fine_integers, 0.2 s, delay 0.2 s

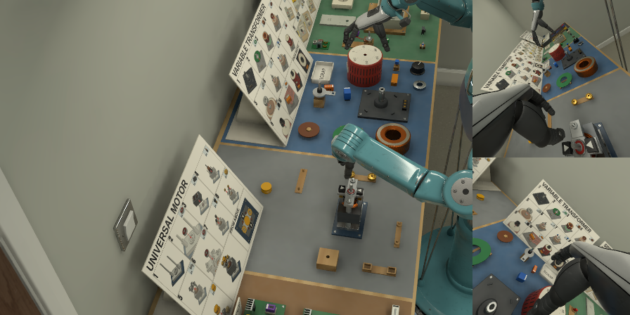R 419 -209 1048, 0 0 -100, 100 0 0, 96, tips 15 -12 123, 21 106 124, 4 106 125. L 413 252 1010, -1 1 -100, -39 92 1, 18, tips 15 -24 124, 15 -70 126, 6 -43 74. Base. Camera 262 1402 2280, 25 -65 -72, -96 -26 -10
41868,-20933,104850,-22213,-22215,-6,9600,1506,-1192,12311,2120,10562,12425,405,10615,12531,41273,25230,101003,6302,-30656,-152,1801,1495,-2381,12427,1548,-7042,12556,628,-4321,7425,0,0,0

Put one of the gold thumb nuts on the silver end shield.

41880,-20938,104837,-22215,-22215,0,9600,1501,-1189,12311,2123,10560,12426,403,10614,12531,41115,19761,98134,14644,-27756,-6,1785,1515,-2318,12429,1536,-7065,12483,620,-4336,7454,2,-1,0
